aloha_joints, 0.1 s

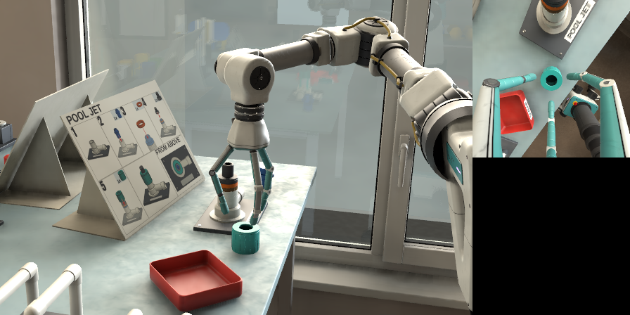R joints -33 109 44 116 -78 83 45, 448 -315 87, 0 1 -100, -99 11 0, 75, tips 0 -44 199, 38 22 199, -38 22 199. Torso joints 219. Base. Camera 334 989 638, 10 -94 -31, -99 -11 2
[-0.582, 1.905, 0.764, 2.024, -1.364, 1.446, 0.783, 0.43, 0.000, -0.044, 0.199, 0.038, 0.022, 0.199, -0.038, 0.022, 0.199, 0.219, 0.000, 0.000, 0.000]

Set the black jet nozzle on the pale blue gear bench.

[-0.580, 1.911, 0.765, 2.023, -1.362, 1.448, 0.795, 0.42, 0.000, -0.041, 0.199, 0.036, 0.021, 0.199, -0.036, 0.021, 0.199, 0.219, 0.000, 0.000, 0.000]
